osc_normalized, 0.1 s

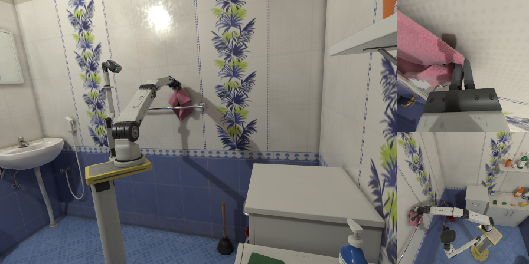R 627 602 600, 69 67 -29, 20 20 96, 4. Camera -26 -993 625, 43 88 -22, 89 -46 -7

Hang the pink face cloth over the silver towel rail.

[-0.064, -0.059, -0.036, -0.086, 0.071, 0.000, 1.00]
